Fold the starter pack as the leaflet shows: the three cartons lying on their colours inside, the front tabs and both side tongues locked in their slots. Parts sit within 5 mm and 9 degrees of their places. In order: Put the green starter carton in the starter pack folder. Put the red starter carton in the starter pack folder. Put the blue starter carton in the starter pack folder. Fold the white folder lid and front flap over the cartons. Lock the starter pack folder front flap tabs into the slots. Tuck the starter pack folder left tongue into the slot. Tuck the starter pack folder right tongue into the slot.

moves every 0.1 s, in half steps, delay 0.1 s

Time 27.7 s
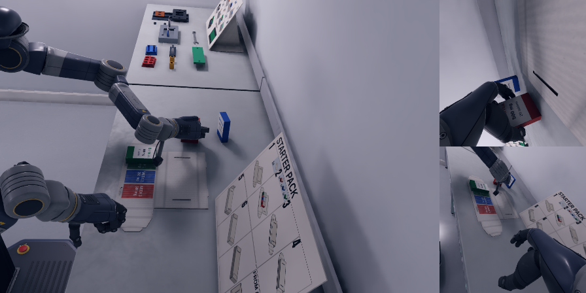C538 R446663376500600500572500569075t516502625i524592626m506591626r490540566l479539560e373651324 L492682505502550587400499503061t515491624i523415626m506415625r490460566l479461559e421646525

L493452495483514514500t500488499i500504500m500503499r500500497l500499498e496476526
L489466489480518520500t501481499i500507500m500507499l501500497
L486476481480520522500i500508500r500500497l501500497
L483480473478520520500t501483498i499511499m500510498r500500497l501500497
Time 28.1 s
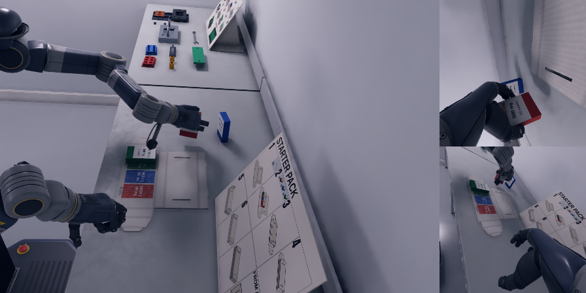C538 R446663376500600500572500569075t516502625i524592626m506591626r490540566l479539560e373651324 L491673503506560580402489515057t515488624i524416626m506416625r490460564l479461558e420641531

L481482466478520520500m500511498r500500497
L478480460478520520500r500500497l500500498
L475482452478520520500m500509499r500500497l500500498
L475488448478520520500
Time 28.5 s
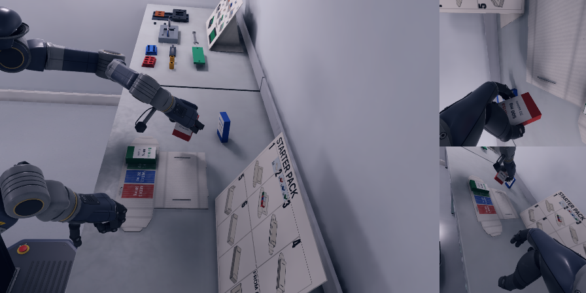C538 R446663376500600500572500569075t516502625i524592626m506591626r490540566l479539560e373651324 L487669495507573568408478533056t515488625i523417625m506417625r490460561l479461554e419640533

L473490446478520520500t501482498i500509500r500499497l500499498
L471492446478520522500e509498485
L469492445478520522500e509496485
L469492443478518520500
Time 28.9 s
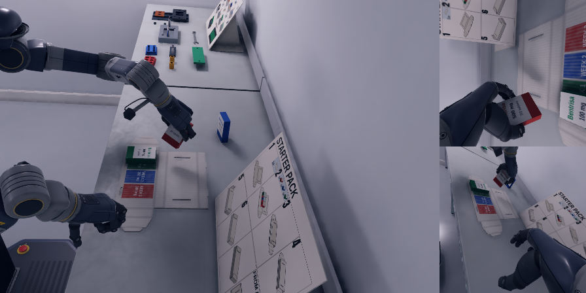C538 R446663376500600500572500569075t516502625i524592626m506591626r490540566l479539560e373651324 L481668482504584554419471551056t515488625i524417626m506417625r490459558l479460552e421640531

L468494439478518520500i499509499r499499499l500499499
L468498437478520520500
L472500438478520520500
L474500440478520520500r500498499l500499500
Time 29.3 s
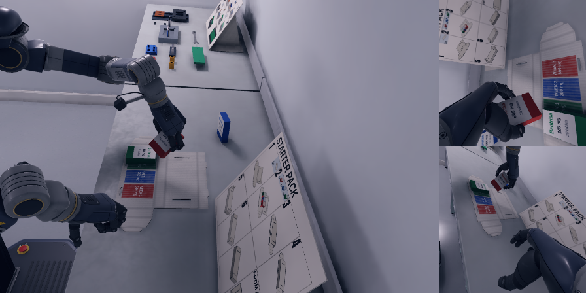C538 R446663376500600500572500569075t516502625i524592626m506591626r490540566l479539560e373651324 L474667467497592539433469567056t515488625i524417626m506417625r490459557l478459551e422642526

L472500440478520522500
L471502442478520522500
L473506446478520520500
L477512448478520520500e504512476
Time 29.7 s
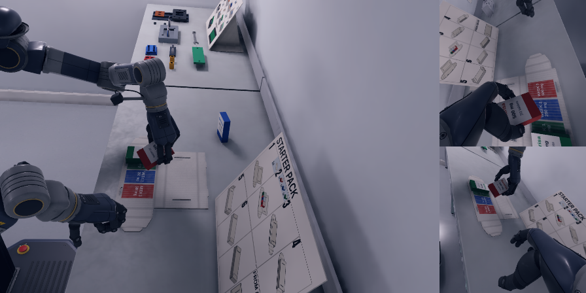C538 R446663376500600500572500569075t516502625i524592626m506591626r490540566l479539560e373650324 L468667453486596524450472582056t515488625i524417626m506417625r490457556l478458551e424644519

L479514450478520520500
L479516452478518520500
L480518456478518520500
L485522463478520520500
